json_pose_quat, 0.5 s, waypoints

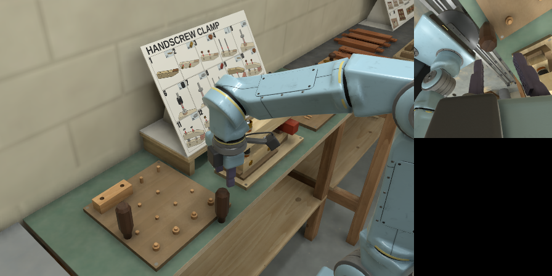R 375 67 134, -2 -3 -100, 91 -42 0, 44. Base. Camera 16 562 665, 53 -63 -57, -76 -65 0
{"arm": {"position": [0.375, 0.067, 0.134], "rotation": [0.008, 0.843, 0.537, -0.016], "gripper": 0.044}, "base": [0.000, 0.000, 0.000]}

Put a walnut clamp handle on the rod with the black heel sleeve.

{"arm": {"position": [0.372, 0.079, 0.113], "rotation": [-0.001, 0.835, 0.551, -0.004]}}
